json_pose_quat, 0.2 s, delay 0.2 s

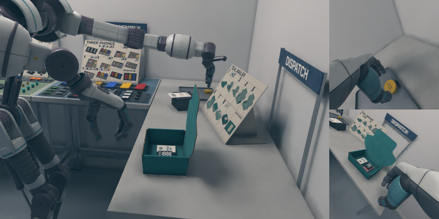R 482 -493 1050, 0 0 -100, 95 32 0, 36, tips 21 30 153, 30 86 154, 6 86 154. L 895 603 925, 0 0 -100, -10 -99 0, 64, tips 22 -16 153, 30 -100 155, 6 -101 155. Base. Camera 672 -1303 1447, -3 93 -36, 100 5 4
{"right": {"position": [0.482, -0.493, 1.050], "rotation": [0.001, 0.584, 0.812, 0.001], "gripper": 0.036, "thumb": [0.021, 0.030, 0.153], "index": [0.030, 0.086, 0.154], "middle": [0.006, 0.086, 0.154]}, "left": {"position": [0.895, 0.603, 0.925], "rotation": [0.001, 0.999, -0.052, 0.000], "gripper": 0.064, "thumb": [0.022, -0.016, 0.153], "index": [0.030, -0.100, 0.155], "middle": [0.006, -0.101, 0.155]}, "base": [0.000, 0.000, 0.000]}

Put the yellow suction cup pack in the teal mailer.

{"right": {"position": [0.483, -0.493, 1.050], "thumb": [0.022, 0.030, 0.153], "middle": [0.006, 0.087, 0.154]}, "left": {"position": [0.896, 0.603, 0.890], "gripper": 0.066, "thumb": [0.022, -0.015, 0.153]}}
